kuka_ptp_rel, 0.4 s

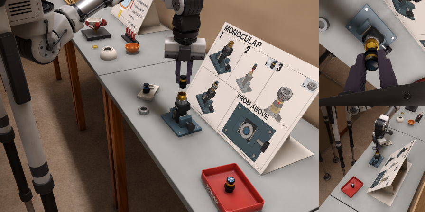R joints -12 107 80 114 70 92 33, 531 -319 163, 0 0 -100, 70 -72 0, 18. Torso joints 621. Base. Camera -81 -909 613, 56 63 -54, 75 -66 1

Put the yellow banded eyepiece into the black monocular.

PTP_REL {A1 0.18, A2 -0.60, A3 0.98, A4 0.52, A5 0.94, A6 -0.75, A7 -0.37}
GRIP(0.5)
